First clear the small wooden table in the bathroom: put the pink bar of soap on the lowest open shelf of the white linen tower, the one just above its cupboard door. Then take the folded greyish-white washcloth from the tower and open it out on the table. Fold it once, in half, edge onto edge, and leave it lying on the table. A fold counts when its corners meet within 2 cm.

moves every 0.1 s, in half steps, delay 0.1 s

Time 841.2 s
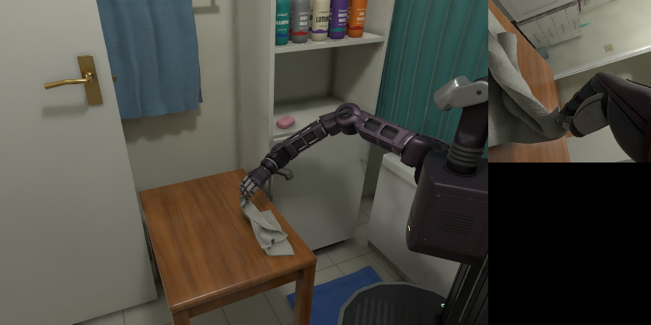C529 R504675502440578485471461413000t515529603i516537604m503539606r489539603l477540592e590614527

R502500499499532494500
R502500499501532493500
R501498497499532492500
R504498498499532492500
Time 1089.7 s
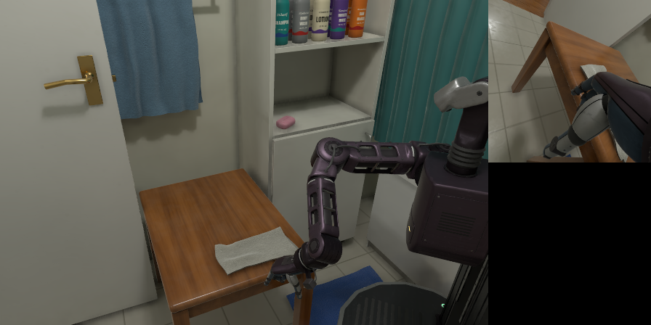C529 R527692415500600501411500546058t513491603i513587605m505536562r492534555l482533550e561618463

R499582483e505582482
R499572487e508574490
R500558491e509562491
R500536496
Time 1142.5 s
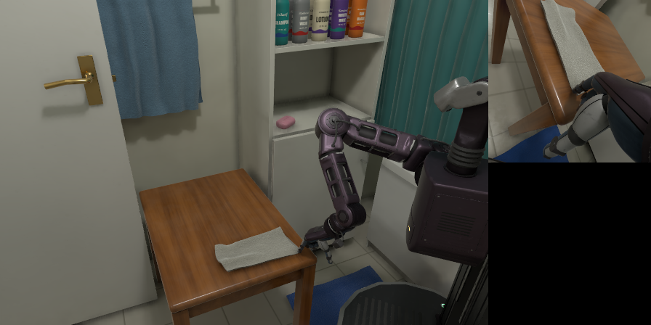C529 R556696452506600496415507552060t513491603i513590603m505536562r492534555l482533550e566604490

R511502504
R507500501i500498501
hold
Ri500498501
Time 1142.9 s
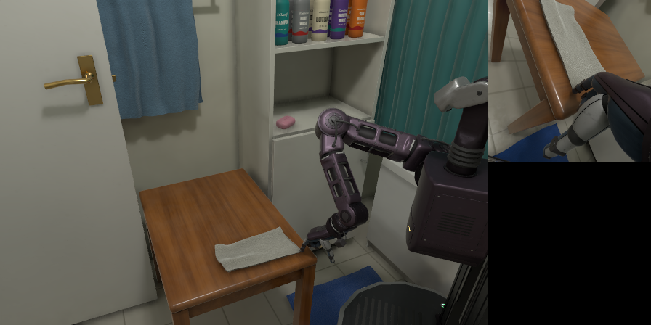C529 R557696453506600496415507552060t513491603i513590604m505536562r492534555l482533550e567604490

R500500500
hold
R503492497i500499500
R504482494
R509472496501500502500
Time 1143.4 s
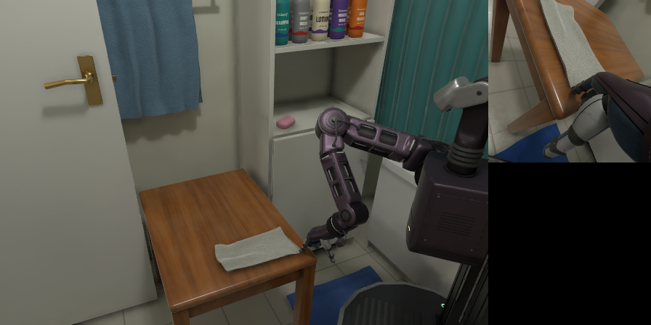C529 R557695453506600496415507552058t513491603i513587604m505536562r492534555l482533550e567604490

R515464500502500504500e509462491
R525452506502500505500i500501500e515440480
R533442509504500505500e522424477
R529448511e526432484
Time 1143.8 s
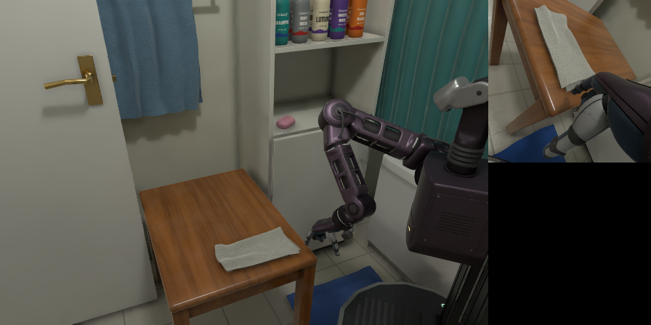C529 R562685454503600498415504553059t513491603i513589604m505536562r492534555l482533550e570592487

R517470508503500501500
R505490502
hold
hold
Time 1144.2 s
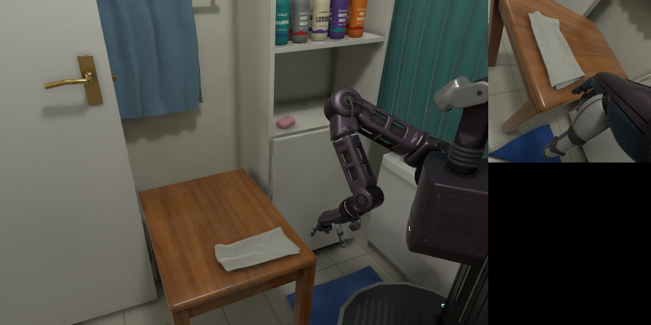C529 R564681455503600499415503553059t513491603i513588604m505536562r492534555l482533550e572588486

hold
hold
hold
hold
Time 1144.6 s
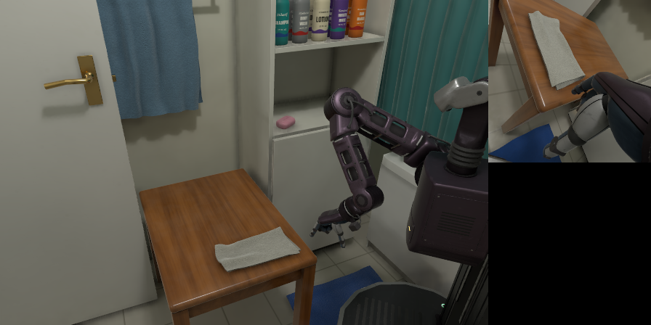C529 R564681455503600499415503553059t513491603i513588604m505536562r492534555l482533550e572588486

hold
hold
hold
hold
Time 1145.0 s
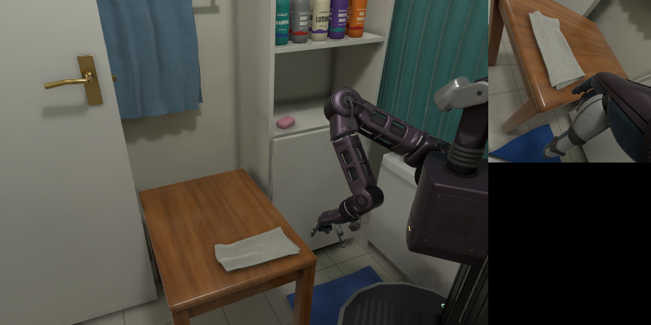C529 R564681455503600499415503553059t513491603i513588604m505536562r492534555l482533550e572588486

done
